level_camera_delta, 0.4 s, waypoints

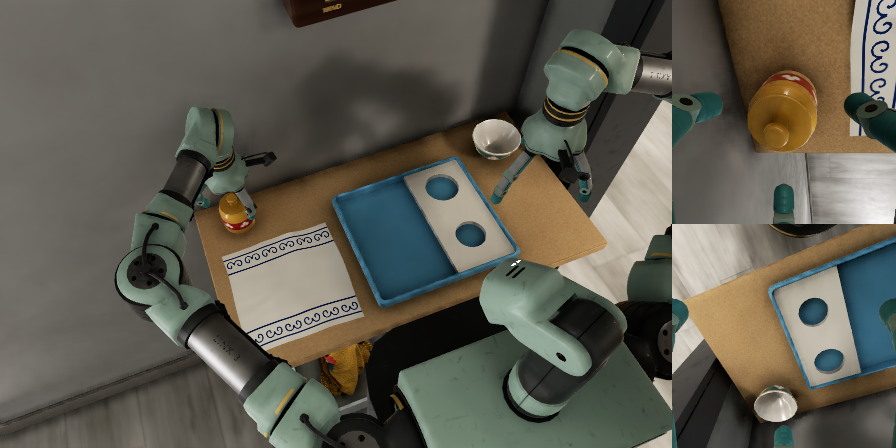R 300 735 563, 0 100 0, -86 0 51, 142, tips 0 -82 147, 71 41 147, -71 41 147. L -261 899 661, -5 99 15, 68 14 -72, 99, tips 0 57 147, 50 -29 147, -50 -29 147. Base. Camera 1006, -4 84 54, 100 5 0

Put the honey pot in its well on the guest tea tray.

R500500500500500500500m500500500 L497562507500506501499i500501500m500501500 B500500500
